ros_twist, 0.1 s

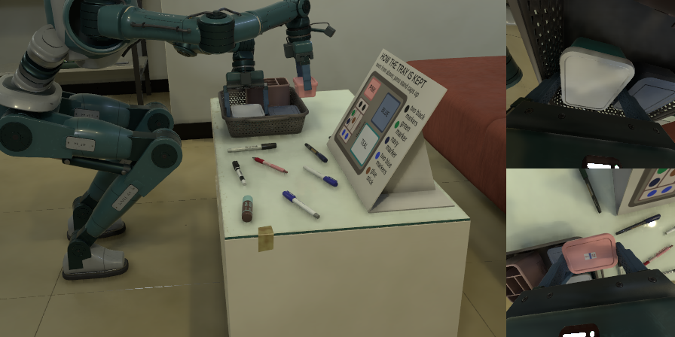R 585 -217 566, 10 -2 -99, -12 -99 0, 85. L 441 -102 458, -3 -34 -94, 99 -11 1, 103. Base. Camera 98 -1791 988, 19 90 -38, 97 -22 -4

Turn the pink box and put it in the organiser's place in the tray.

right_twist: {linear: {x: 0.000, y: 0.000, z: 0.000}, angular: {x: 0.00, y: 0.00, z: 0.00}}
right_gripper: {position: 0.075}
left_twist: {linear: {x: 0.001, y: -0.001, z: 0.027}, angular: {x: 0.00, y: 0.00, z: 0.00}}
left_gripper: {position: 0.110}
cmd_vel: {linear: {x: 0.000, y: 0.000}, angular: {z: 0.00}}
